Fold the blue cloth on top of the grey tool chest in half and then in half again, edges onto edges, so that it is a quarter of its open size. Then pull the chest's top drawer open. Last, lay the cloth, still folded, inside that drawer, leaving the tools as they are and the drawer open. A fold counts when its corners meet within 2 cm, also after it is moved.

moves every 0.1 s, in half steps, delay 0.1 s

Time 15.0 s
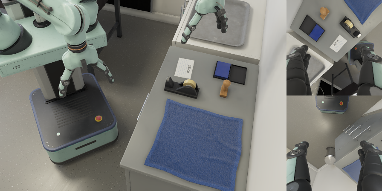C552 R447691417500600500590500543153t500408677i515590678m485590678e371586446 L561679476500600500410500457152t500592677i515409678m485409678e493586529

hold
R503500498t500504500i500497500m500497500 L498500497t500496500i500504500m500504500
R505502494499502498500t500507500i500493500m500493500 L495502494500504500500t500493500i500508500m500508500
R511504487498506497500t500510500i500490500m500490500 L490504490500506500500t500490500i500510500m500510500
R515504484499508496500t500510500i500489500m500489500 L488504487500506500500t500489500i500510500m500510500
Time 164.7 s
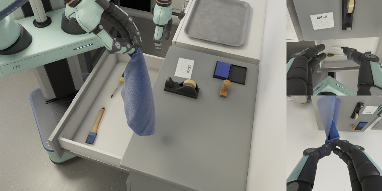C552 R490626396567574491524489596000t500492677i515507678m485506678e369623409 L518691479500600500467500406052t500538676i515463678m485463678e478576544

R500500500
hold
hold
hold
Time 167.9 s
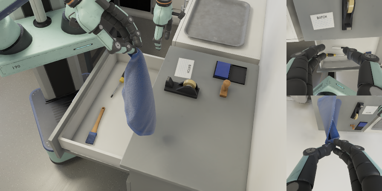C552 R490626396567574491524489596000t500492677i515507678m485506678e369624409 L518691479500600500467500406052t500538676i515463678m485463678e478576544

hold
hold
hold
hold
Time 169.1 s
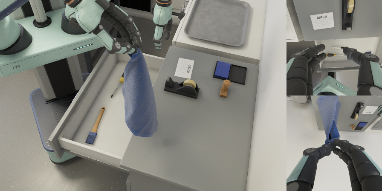C552 R490626396567574491524489596000t500492677i515507678m485506678e369624409 L518691479500600500467500406052t500538676i515463678m485463678e478576544

L486496481484522492500
L475494469472534486500
L469492461464544481500
L472492461463544483500
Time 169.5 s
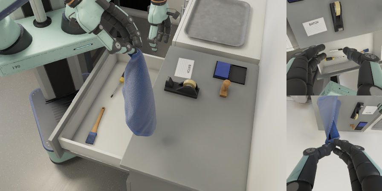C552 R490626395567574491524489596000t500492677i515507678m485506678e369624409 L515690473506599485450490414052t500538676i515463678m485463678e474574548

L473492463464542484500
L477494465468538486500
L481496474475530489500
L488496479480524490500
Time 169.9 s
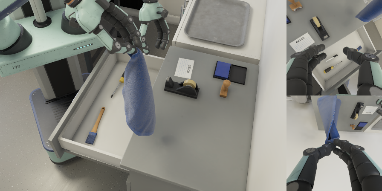C552 R490626396567574491524489596000t500492677i515507678m485506678e369624409 L509688465508591460425479437052t500538676i515463678m485463678e467572554

L489498481483520493500
L488498484484518495500
L488498484484518492500
L488498484484518492500
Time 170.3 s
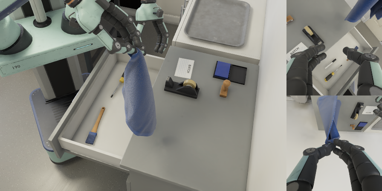C552 R490626395567574491524489596000t500492677i515507678m485506678e369624409 L507688461506585448416476451052t500538676i515463678m485463678e467572556

L490496483485518493500
L491498484485518493500
L489498485485516493500
L489498485486516495500
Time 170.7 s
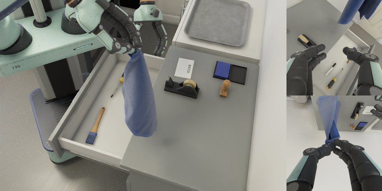C552 R490626395567574491524489596000t500492677i515507678m485506678e369624409 L505688457503579438409477465052t500538676i515463678m485463678e468573557

L489496485488516494500
L491498484487516492500
L489498485485518493500
L490496483485520493500
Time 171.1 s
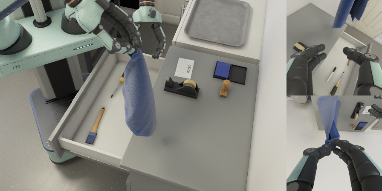C552 R490626396567574491524489596000t500492677i515507678m485506678e369624409 L502687454499572431405478478052t500538676i515463678m485463678e470573556

L490496480484520492500
L488498479481522491500
L488498479481522491500
L489498478481522491500
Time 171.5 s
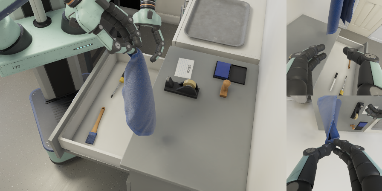C552 R490626395567574491524489596000t500492677i515507678m485506678e369624409 L500686449492564423402482496052t500538676i515463678m485463678e473574552

L486496473476528488500
L481496467471536487500
L481496464469536485500
L485498469475530489500
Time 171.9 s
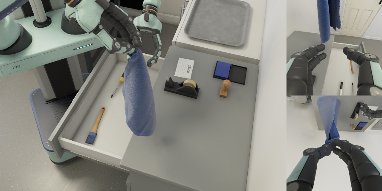C552 R490626396567574491524489596000t500492677i515507678m485506678e369624409 L496685443479550416402492520052t500538676i515463678m485463678e479576543

L488498479481522491500e523516456
L493498490489512495500
hold
hold
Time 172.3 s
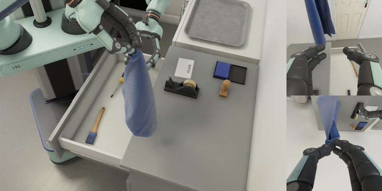C552 R490626395567574491524489596000t500492677i515507678m485506678e369624409 L494684439470542414406500533052t500538676i515463678m485463678e484579534

hold
hold
hold
hold
hold
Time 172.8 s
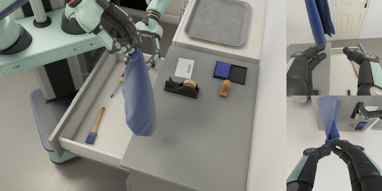C552 R490626396567574491524489596000t500492677i515507678m485506678e369624409 L494684439470542414406500533052t500538676i515463678m485463678e484579534

hold
hold
hold
hold
L491498487500496500500t500498500i500502500m500503500
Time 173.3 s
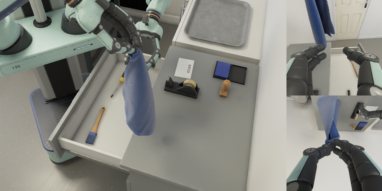C552 R490626396567574491524489596000t500492677i515507678m485506678e369624409 L494685439470542414406500533052t500538676i515463678m485463678e484579534

L480496472498494501500t500494500i500506500m500506500
L468494456496490501500t500491500i500509500m500509500
L462496448496488501500t500490500i500510500m500506500
L460494445496486501500t500493498i500505499m500506499
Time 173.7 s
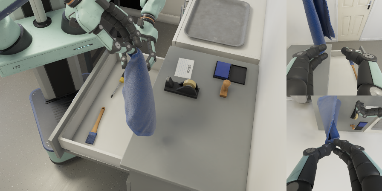C552 R490626396567574491524489596000t500492677i515507678m485506678e369624409 L489684432474540412404500528040t500532676i515469678m485470678e483579532

L460494445494486502500t500500501i500500501m500501500
L463494443493484500500t500499500i500501500m500504500
L469498441493480500500t500495499i500504499m500504499
L482504441491474501500t500481493i500515495m500514495
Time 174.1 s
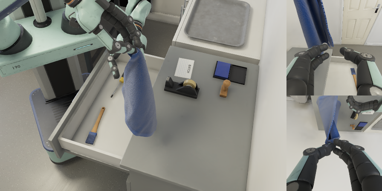C552 R490626396567574491524489596000t500492677i515507678m485506678e369624409 L481683420484536408402500518033t500528676i515472678m485473678e481579525

L496510444491470501500t500499500i500502500m500501500
L505510452493472500500t500495499i500504499m500505499
L506508461494476499500t500510504i500494503m500494503
L507506473494482499500
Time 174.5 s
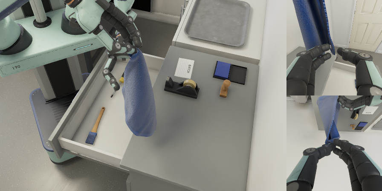C552 R490626395567574491524489596000t500492677i515507678m485506678e369624409 L481684409501532405400500498018t500520674i515479676m485480676e479581512

L505504479496486498500t500506502
L502500489497492500500
hold
hold
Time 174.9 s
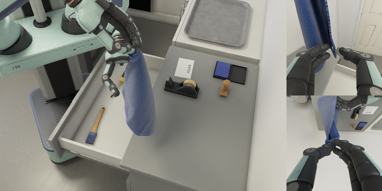C552 R490626395567574491524489596000t500492677i515507678m485506678e369624409 L481685405509529405400500490028t500526676i515476678m485476678e476583505

L501500502
hold
L500500500
hold
hold
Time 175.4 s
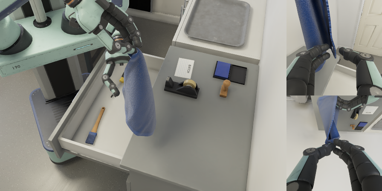C552 R490626395567574491524489596000t500492677i515507678m485506678e369624409 L482685405509529405400500490028t500526676i515476678m485476678e476583505

hold
hold
hold
hold
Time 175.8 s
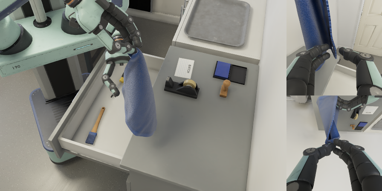C552 R490626395567574491524489596000t500492677i515507678m485506678e369624409 L482685405509529405400500490028t500526676i515476678m485476678e476583505

Li500501500
Lt500497500i500504500m500504500
Lt500495500i500505500m500505500
Li500505500m500505500
Lt500495500i500505500m500505500
Lt500496500i500505500m500505500
Lt500496500i500505500m500505500
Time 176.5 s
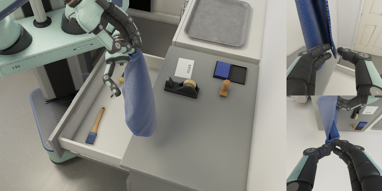C552 R490626395567574491524489596000t500492677i515507678m485506678e369624409 L482685405509529405400500490018t500521676i515481678m485481678e476583505

Lt500496500i500505500m500505500
Lt500496500i500505500m500505500
Lt500496500i500505500m500505500
Lt500496500i500506500m500505500
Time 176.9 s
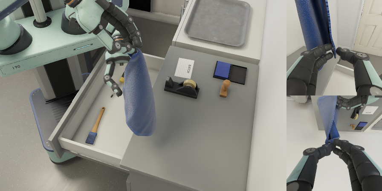C552 R490626395567574491524489596000t500492677i515507678m485506678e369624409 L482685405509529405400500490007t500516676i515487678m485486678e476583505

Lt500496500i500506500m500505500
Lt500496500i500506500m500505500
Lt500495500i500506500m500505500
Lt500494500i500506499m500506500
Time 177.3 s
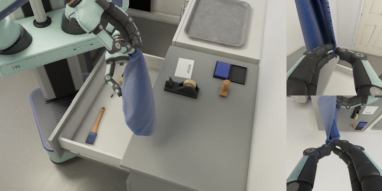C552 R490626395567574491524489596000t500492677i515507678m485506678e369624409 L482685405509529405400500490000t500513677i515492679m485492679e476583505

Lt500497499i500504498m500503499
Lt500484492i500515493m500513494
Lt500472484i500524487m500523488
Lt500465479i500530484m500528485
Lt500466480
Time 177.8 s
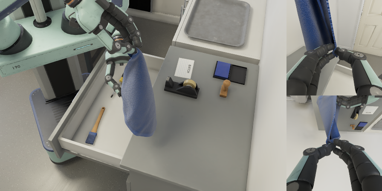C552 R490626395567574491524489596000t500492677i515507678m485506678e369624409 L482685405509529405400500490000t500511677i515493679m485493679e476583505

hold
hold
hold
hold
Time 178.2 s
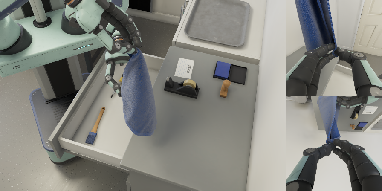C552 R490626395567574491524489596000t500492677i515507678m485506678e369624409 L482685405509529405400500490000t500511677i515494679m485494679e476583505

hold
hold
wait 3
Le492498496
Le481496491
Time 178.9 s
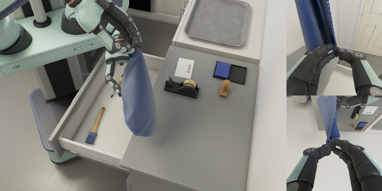C552 R490626395567574491524489596000t500492677i515507678m485506678e369624409 L482685405509529405400500490000t500511677i515494679m485494679e476583505

Le475494486
Le473494483
Le470494482
Le470496482
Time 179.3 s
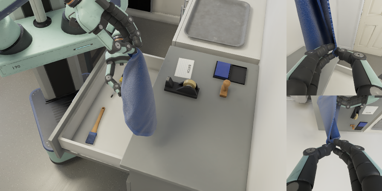C552 R490626396567574491524489596000t500492677i515507678m485506678e369624409 L482685405509529405400500490000t500511677i515494679m485494679e472582502

Le470496482
Le467498482
Le466498480
Le466498480
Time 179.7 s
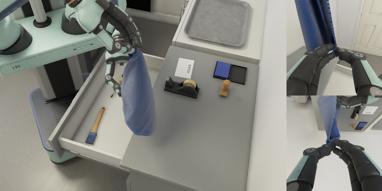C552 R490626396567574491524489596000t500492677i515507678m485506678e369624409 L482685405509529405400500490000t500511677i515494679m485494679e465581499

Le465500479
Le462502478
Le461502477
Le461504477
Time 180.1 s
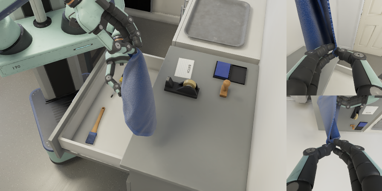C552 R490626395567574491524489596000t500492677i515507678m485506678e369624409 L482685405509529405400500490000t500511677i515494679m485494679e458581495

Le458506476
Le457508475
Le456508473
Le454510471
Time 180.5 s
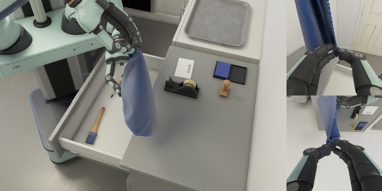C552 R490626395567574491524489596000t500492677i515507678m485506678e369624409 L482685405509529405400500490000t500511677i515494679m485494679e449582490

Le452514471
Le452516471
Le454516474
R499502498507508500500 L502502506503500500500
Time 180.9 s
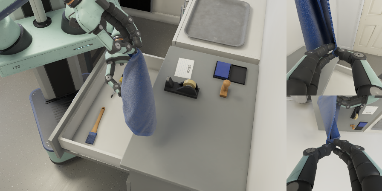C552 R490626395567574491524489596000t500492677i515507678m485506678e369624409 L482685405509529405400500490000t500511677i515494679m485494679e439584484

R498504497514518499500 L504504509506502498500
R499504496520524500500e507506500 L505504514509502499500
R496504495523526501500 L505502516509502499500
R495506494527530500500 L503502518512504499500
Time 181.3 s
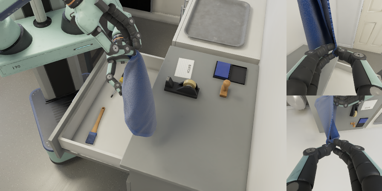C552 R490627395566575491537479590000t500492677i515507678m485506678e370624409 L482686407508534406400501491000t500511677i515494679m485494679e437584484

R494506492528534502500 L504502519512504499500
R494506495530536500500 L504502522512504499500
R492506496532538499500 L502502523513504498500
R488508494533542501500e504506499 L500502524516504498500
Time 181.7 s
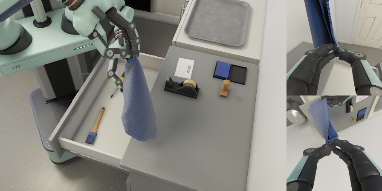C552 R488629393563577491558461572000t500492677i515506678m485506678e371624410 L483687412506541409400503495000t500511677i515494679m485494679e438581489

R487510492536544501500 L502500526516504498500
R488510494536546501500 L503498528516504498500
R485510493537550500500 L500496527516504498500
R481508494537552500500e498504497 L497494530519506499500
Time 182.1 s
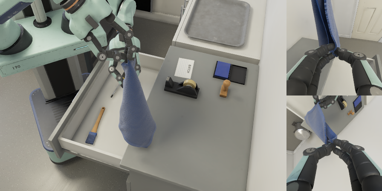C552 R486631392560580491576447537000t500492677i515506678m485506678e371625409 L483687417504551414400504498000t500511677i515494679m485494679e438576498

R480510492538554502500e500506497 L497494530519506499500e495478551
R481512494538556502500e500506497 L500492530519504499500i500528485e495480551
R481512494540558501500 L497492530520504498500
R478512494540560501500 L495488531520506498500
